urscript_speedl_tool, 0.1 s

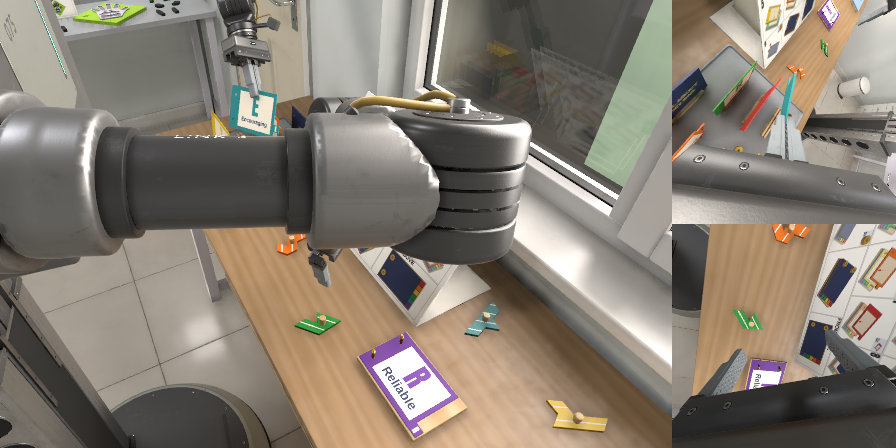R 10 554 552, 8 96 28, 51 -28 81, 110. L -190 496 1020, 21 76 -61, -57 -41 -71, 1. Base. Camera 730, 0 67 75, 100 0 0

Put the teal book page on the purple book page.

speedl(in_tool([0.228, 0.103, -0.013, -0.41, 0.24, -0.81]), a=5) # right
rq_move(0) # right
speedl(in_tool([0.129, 0.129, 0.214, -0.18, 0.44, -0.88]), a=5) # left
rq_move(255) # left
set_base([0.000, 0.000, 0.00])
